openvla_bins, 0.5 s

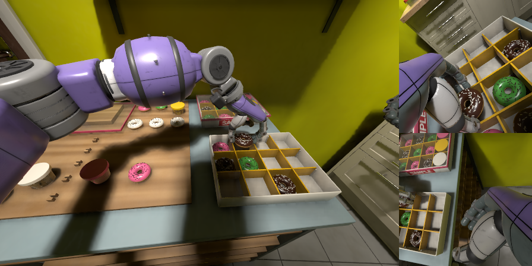R 420 -34 260, -65 76 5, -2 -8 100, 39, tips 15 20 124, 21 74 125, 4 74 125, -12 75 122. L 132 17 393, 0 76 65, -100 3 -4, 51, tips 15 -13 125, 24 -79 125, 6 -79 125, -10 -41 61. Base. Camera 323, 0 -76 -65

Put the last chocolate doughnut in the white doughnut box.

128 128 128 128 128 128 104 128 128 128 128 128 128 128 128 128 128 128 128 128 128 128 128 128 128 141 128 132 128 128 126 128 128 126 128 128 128 128 128 128 128
